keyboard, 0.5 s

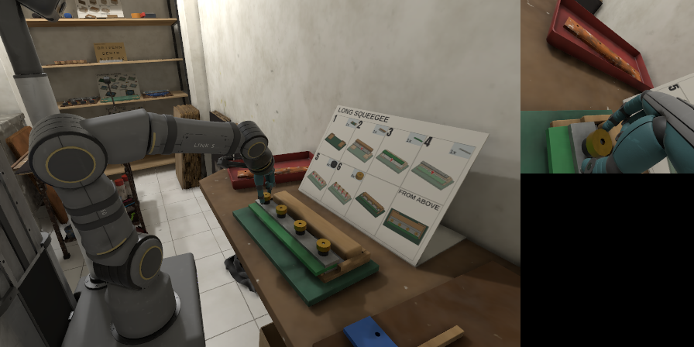R -1 355 656, 0 100 0, 38 0 92, 24, tips 13 14 104, 13 65 105, 6 36 62. Base. Camera 1280, -2 40 91, 100 5 0

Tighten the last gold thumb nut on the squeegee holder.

> d1 f1 w1 q32 x10 thumb 0 4 0 index 0 -5 0
